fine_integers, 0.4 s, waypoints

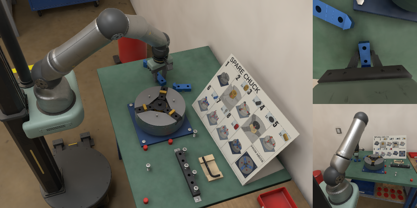R 518 38 20, 0 0 -100, -97 -24 0, 37. Base. Camera 156 -968 1140, 21 59 -78, 95 -31 1
51780,3829,2031,-24674,19418,-19,3710,0,0,0

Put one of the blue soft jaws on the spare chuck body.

51738,3859,2026,-24674,19418,-19,10,2,-4,-1
